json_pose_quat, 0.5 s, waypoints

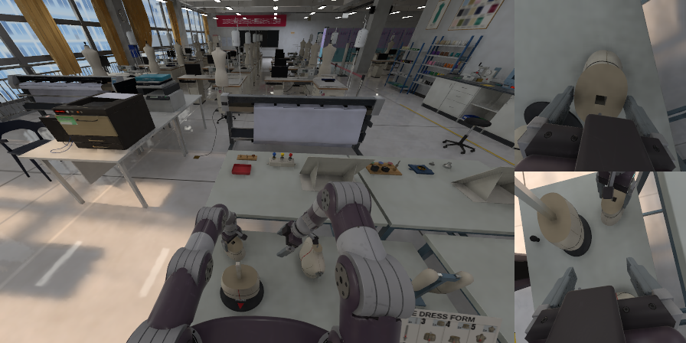R 449 -94 269, 4 47 -88, 100 -8 0, 94. L 552 156 83, 0 0 -100, 76 -65 0, 94. Base. Camera 31 2 1010, 79 2 -62, 3 -100 0
{"right": {"position": [0.449, -0.094, 0.269], "rotation": [0.166, -0.711, -0.659, -0.181], "gripper": 0.094}, "left": {"position": [0.552, 0.156, 0.083], "rotation": [0.000, -0.909, -0.417, -0.001], "gripper": 0.094}, "base": [0.000, 0.000, 0.000]}

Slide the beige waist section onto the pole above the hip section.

{"right": {"position": [0.450, -0.095, 0.269], "rotation": [0.165, -0.710, -0.660, -0.181]}, "left": {"position": [0.552, 0.157, 0.081], "rotation": [0.000, -0.911, -0.413, -0.001], "gripper": 0.087}}
